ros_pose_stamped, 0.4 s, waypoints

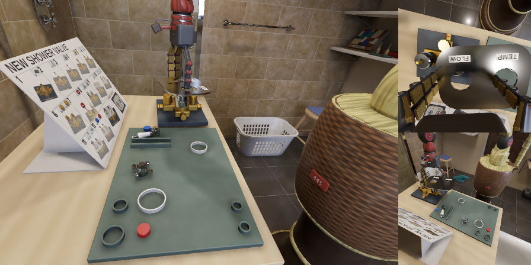R 527 -383 161, 0 1 -100, -20 98 1, 120. Camera 631 310 372, -23 -83 -51, -97 22 8
pose: {position: {x: 0.5269, y: -0.3827, z: 0.1613}, orientation: {x: 0.100, y: -0.995, z: -0.004, w: 0.001}}
gripper: {position: 0.1200}

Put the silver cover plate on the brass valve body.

pose: {position: {x: 0.5124, y: -0.4733, z: 0.1584}, orientation: {x: 0.000, y: -1.000, z: -0.003, w: 0.002}}
gripper: {position: 0.1117}
